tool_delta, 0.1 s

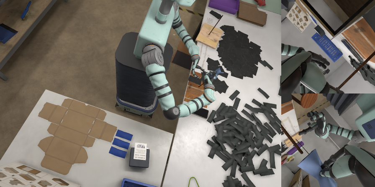R 594 981 615, 79 0 61, -61 0 79, 0, tips 12 31 106, 19 41 105, 4 40 106. L 561 1102 679, 66 13 -74, 75 -3 66, 67, tips 13 1 105, 18 -78 106, 4 -78 105. Base. Camera 1992, 9 91 41, 100 -10 0

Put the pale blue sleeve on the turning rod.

R503499498500500500500t501512496i499493497m500497498 L502499509500500500479t500488500i500511500m500512500 B500500500
